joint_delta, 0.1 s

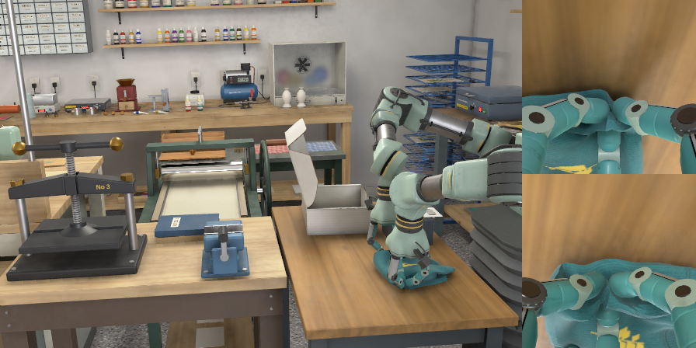R joints 114 21 -117 108 -91 74 67, 449 -52 27, -2 8 -100, -98 17 3, 4, tips 0 -11 143, 8 4 142, -8 4 141. L joints 112 27 -117 110 -90 68 90, 452 68 15, -2 -19 -98, 81 57 -13, 4, tips 0 12 144, 8 -4 142, -9 -5 143. Torso joints 261. Base. Camera 857 1247 622, -7 -96 -27, -100 8 -3

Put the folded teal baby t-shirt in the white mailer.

R502506498502500502495502t500517490i479488484m520489486 L493521507514494479546506t500482489i478512483m523513483 B500500500
